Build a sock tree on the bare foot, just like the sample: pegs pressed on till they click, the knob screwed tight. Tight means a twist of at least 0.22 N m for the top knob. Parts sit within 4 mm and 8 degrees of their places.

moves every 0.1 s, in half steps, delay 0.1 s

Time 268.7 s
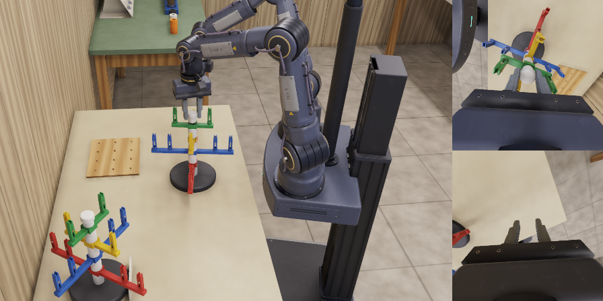C536 R483733671500600499529501596033e549632667 L480706577501600500404501470032e542622538

L500502498500578500500
L501504498502598500500
L500502500502608500500
L500502500500612500500
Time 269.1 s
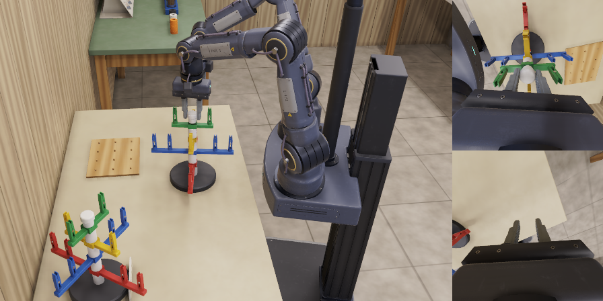C536 R483733671500600499529501596033e549632667 L480707577500600500407500536032e540623534

L500500500500614500500
L500500500500612500500
L500500500500610500500
L502500500500610500500
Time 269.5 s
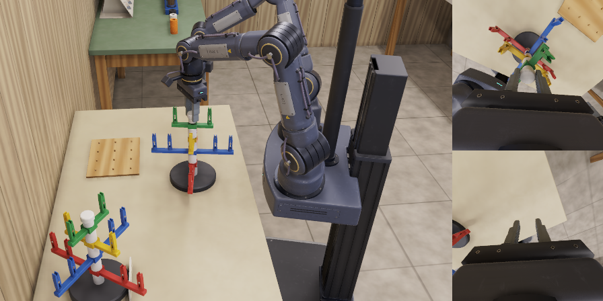C536 R483733671500600499529501596033e549632667 L480707577500600499457501590032e538623531

L502500500500614500500
L502502500500612500500
L502502500500612500500
L502502500500612500500
